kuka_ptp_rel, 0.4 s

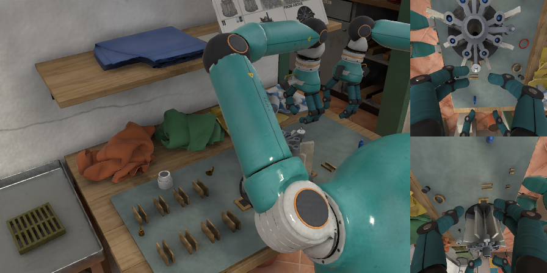R joints 102 94 -52 117 119 -90 -128, 428 -252 193, 0 26 -97, -100 0 0, 53, tips 0 -36 145, 12 35 146, -12 35 146. L joints 154 30 -95 86 -53 84 78, 413 -91 224, 3 5 -100, 100 -7 3, 30, tips 0 24 130, 12 -23 131, -12 -23 131. Torso joints 379. Base. Camera -257 574 753, 74 -41 -53, -51 -86 -6

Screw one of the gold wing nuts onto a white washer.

R: GRIP(53.6)
L: PTP_REL {A1 -0.47, A2 2.76, A3 1.02, A4 -0.30, A5 1.23, A6 0.01, A7 -0.60}
L: GRIP(30.1)
